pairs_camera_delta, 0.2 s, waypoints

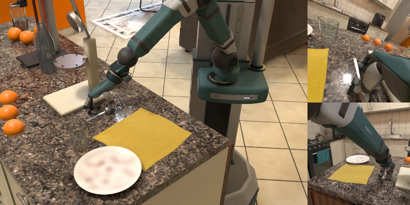R -197 48 1296, 4 97 26, -99 7 -13, 19, tips 17 23 107, 17 69 108, 6 44 74. Camera 758, 0 -83 -56

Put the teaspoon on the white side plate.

rotation rx=+0.0 ry=+0.0 rz=+0.1 grip=-3 thumb thumb_x=+0 thumb_y=+2 thumb_z=+0 index index_x=+0 index_y=-5 index_z=+0 middle middle_x=+0 middle_y=+0 middle_z=+0
